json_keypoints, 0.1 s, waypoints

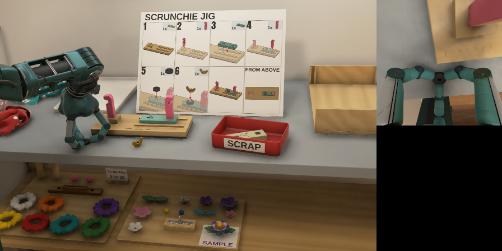R 358 -46 -3, 0 0 -100, -53 -85 -1, 23, tips 0 -20 135, 17 10 135, -17 10 136. Camera -575 -635 541, 86 28 -43, 28 -96 -6
{"arm": {"points": [357.3, -46.4, 117.0, 369.0, -27.7, -2.9, 346.4, -63.9, -3.2], "thumb": [0.0, -19.6, 135.5], "index": [16.9, 9.8, 135.4], "middle": [-17.1, 9.9, 135.5]}}

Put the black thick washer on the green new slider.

{"arm": {"points": [358.0, -45.1, 118.9, 365.3, -33.9, -1.2, 350.2, -57.7, -1.0], "thumb": [0.0, -17.5, 134.6], "index": [13.6, 8.2, 133.3], "middle": [-13.8, 8.3, 133.4]}}
